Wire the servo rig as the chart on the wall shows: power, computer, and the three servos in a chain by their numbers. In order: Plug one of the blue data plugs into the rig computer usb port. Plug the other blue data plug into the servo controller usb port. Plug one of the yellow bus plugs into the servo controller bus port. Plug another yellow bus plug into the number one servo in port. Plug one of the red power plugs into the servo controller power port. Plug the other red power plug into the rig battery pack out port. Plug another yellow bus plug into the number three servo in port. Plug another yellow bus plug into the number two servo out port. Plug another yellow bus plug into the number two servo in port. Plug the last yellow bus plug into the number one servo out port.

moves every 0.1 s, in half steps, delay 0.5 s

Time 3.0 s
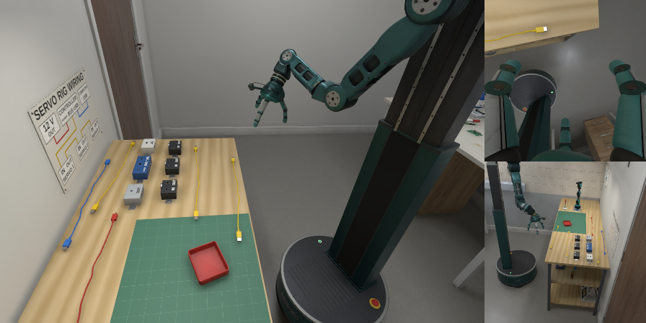C536 R531624508487598515555494583148t500416653i573542653m427542653e588581463

hold
B500500498
B499500492
B497500483
B496500473
B494500465
R502500502 B493500458
R502500502 B492500451
B491500444
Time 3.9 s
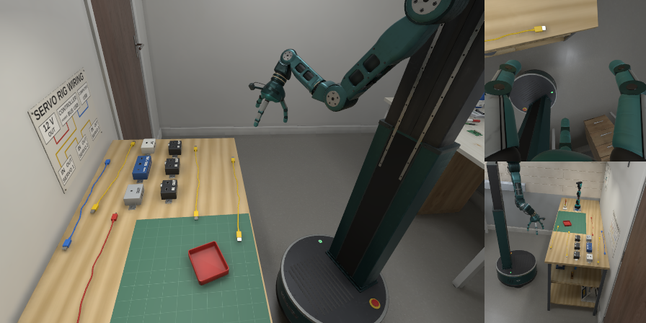C536 R533624510487598516556494582148t500416653i573542653m427542653e588581464

R502500500 B490501438
B490501433
B489501428
B488501424
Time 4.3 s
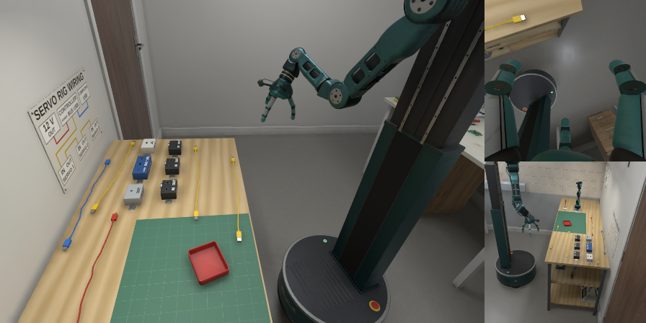C536 R544624522489598517565494576148t500416653i573542653m427542653e593581469

B487501421
R502498500 B487501419
B487501418
B487501417
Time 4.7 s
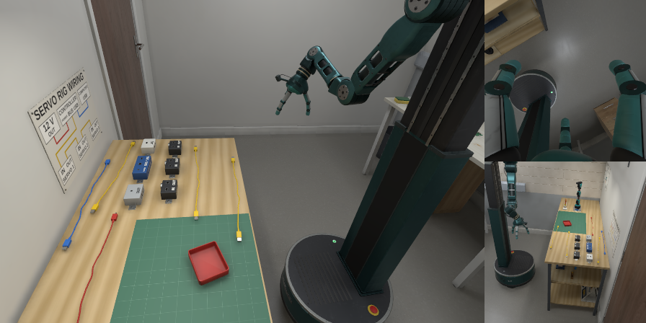C536 R566624539493598519578494562148t500416653i573542653m427542653e603581477

B487501417
B487501419
B487501422
B487501424
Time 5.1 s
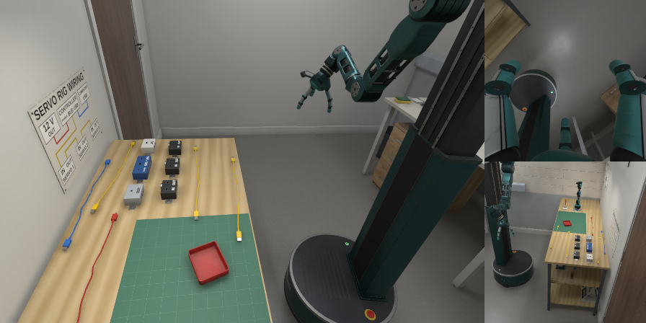C536 R597624554497598520591494541148t500416653i573542653m427542653e618581485

B488501428
B490501434
R498500500 B491501439
R496500499 B491501445
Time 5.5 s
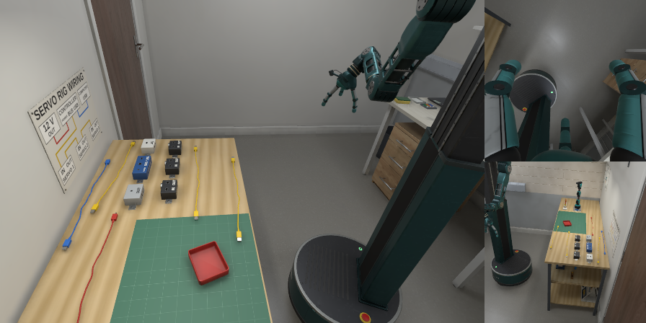C536 R632624561502598520598494518148t500416653i573542653m427542653e635581489

B492501452
B494501460
B495500467
R498500502 B496500475
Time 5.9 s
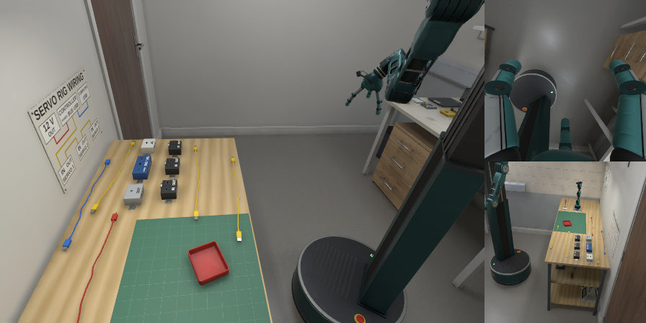C536 R662623560506598519600494497148t500416653i573542653m427542653e651581488

R496500501 B497500483
hold
B503500502
B511500513
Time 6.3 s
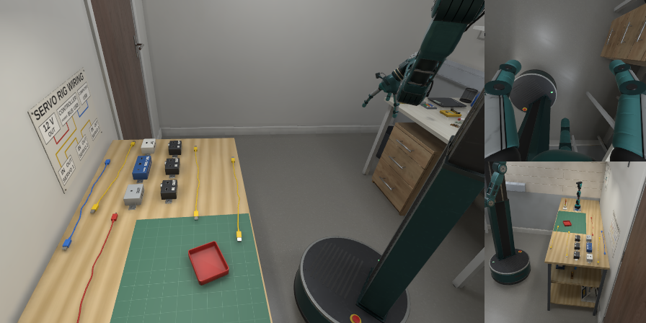C536 R682624556509598518598494483148t500416653i573542653m427542653e661581486

B521501525
R494502503 B531501536
R489502505 B539502545
B547502555
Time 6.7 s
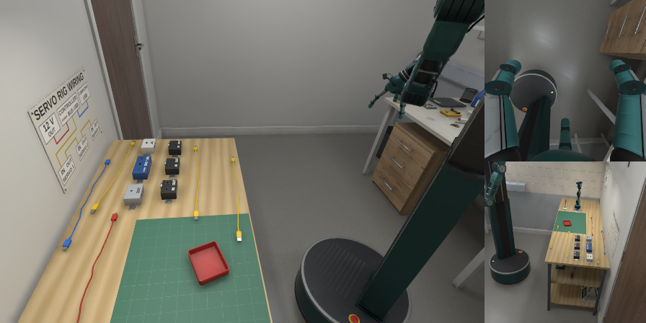C536 R687624554510598518598494479148t500416653i573542653m427542653e665581485

B553503562
B559504569
R496500499 B562504574
B565505576
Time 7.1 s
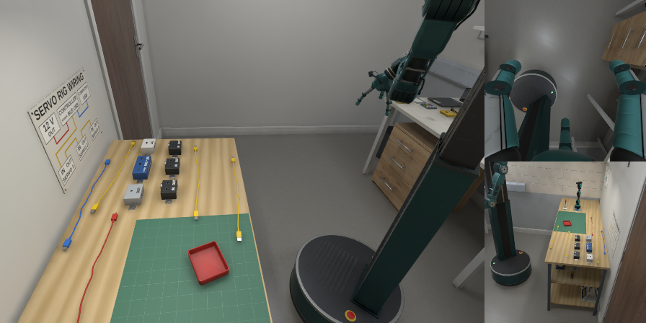C536 R669624562508598519599495487148t500416653i573542653m427542653e655581491

B565505578
B564505576
B562504572
B558504567
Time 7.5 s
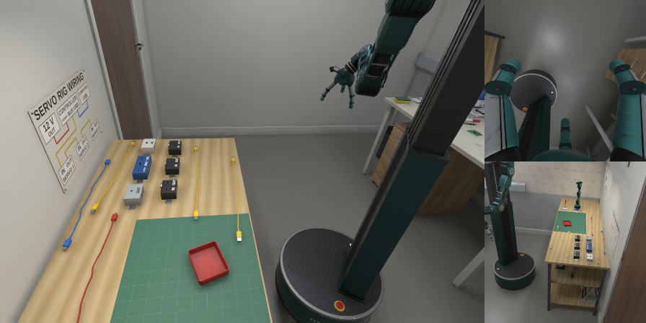C536 R624624576504598520600494507148t500416653i573542653m427542653e627581502

B552504562
B546503555
R504498499 B538502543
B529502533
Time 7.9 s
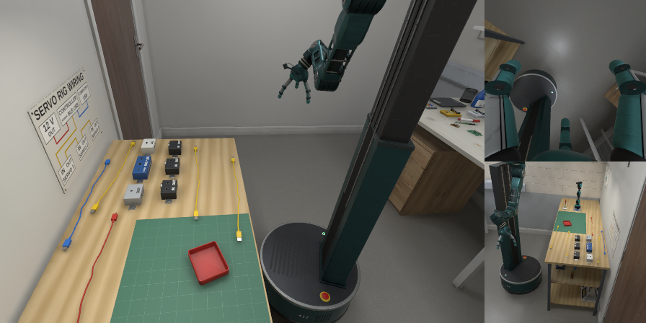C536 R568624581500598520595494530148t500416653i573542653m427542653e588581509

B520501524
R508498501 B510501511
hold
hold
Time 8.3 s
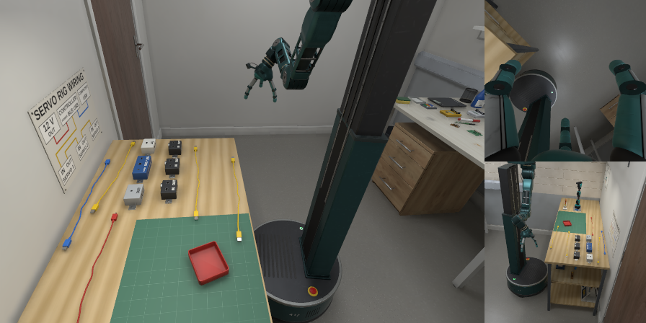C536 R525624575496598520588494547148t500416653i573542653m427542653e556581508

hold
R500500500
hold
hold
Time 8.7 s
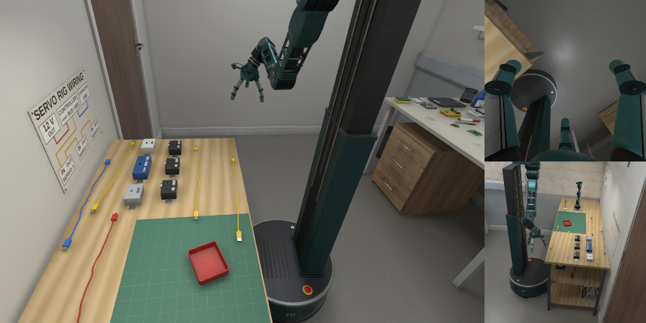C536 R512624571495598520585494552148t500416653i573542653m427542653e544581506

hold
hold
R500500498498502500500 B500500500
R496506487492508501500
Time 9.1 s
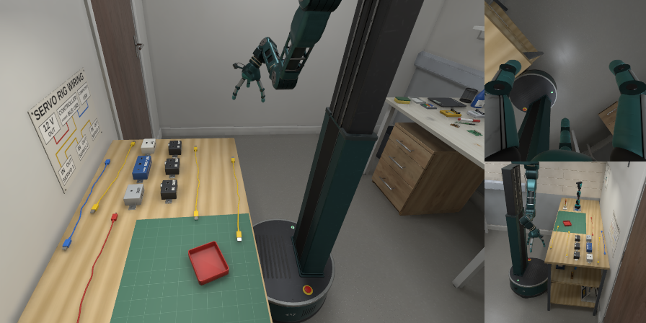C536 R513624571495598519585494552148t500416653i573542653m427542653e544581506

R489512474484516500500
R483518459476524501500
R480520451470530500500
R482524443464534499500
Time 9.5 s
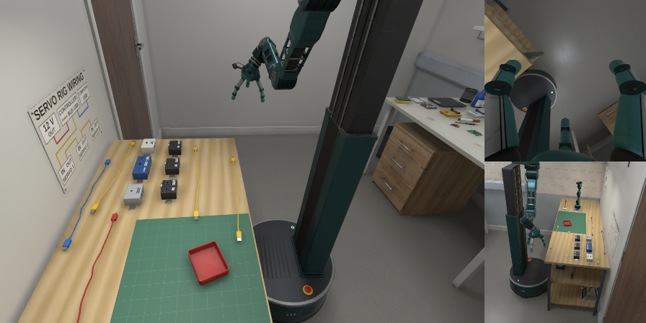C536 R513624571495598519585494552148t500416653i573542653m427542653e544581506

R480528439460536501500
R478528436460538501500
R478528436460540501500
R478528436460540501500
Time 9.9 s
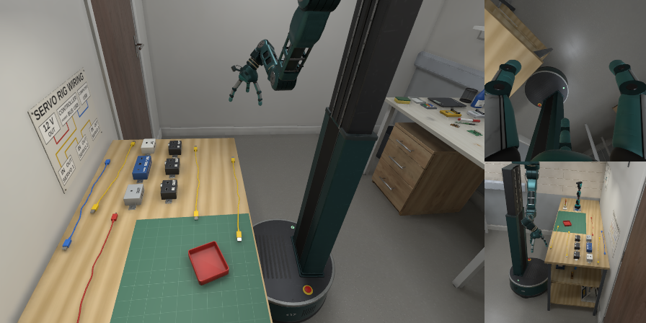C536 R510627564496600506592501540148t500416653i573542653m427542653e544581505

R480528437460538499500
R480530437460538499500
R480530437460538499500
R480528437460538499500
